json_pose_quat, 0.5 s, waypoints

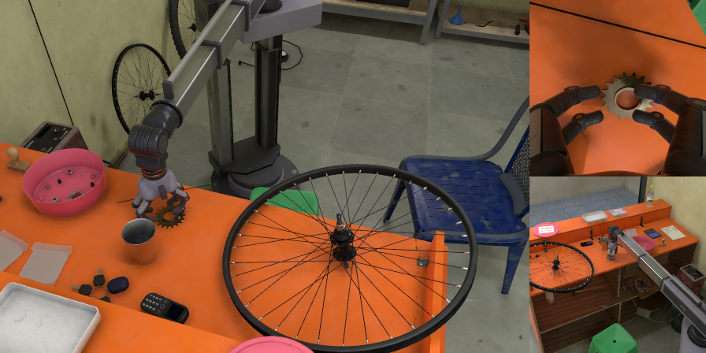R 749 -683 16, 0 0 -100, -1 100 0, 38, tips 19 -27 131, 18 27 131, -18 26 131, -18 -27 131. Camera 1584 -860 957, -62 36 -70, 49 87 1
{"arm": {"position": [0.749, -0.683, 0.016], "rotation": [0.002, 0.004, -1.000, 0.002], "gripper": 0.038, "thumb": [0.019, -0.027, 0.131], "index": [0.018, 0.027, 0.131], "middle": [-0.018, 0.026, 0.131], "ring": [-0.018, -0.027, 0.131]}}

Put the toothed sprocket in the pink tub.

{"arm": {"position": [0.755, -0.670, 0.015], "rotation": [0.002, 0.004, -1.000, 0.001], "index": [0.018, 0.026, 0.131], "ring": [-0.018, -0.026, 0.131]}}
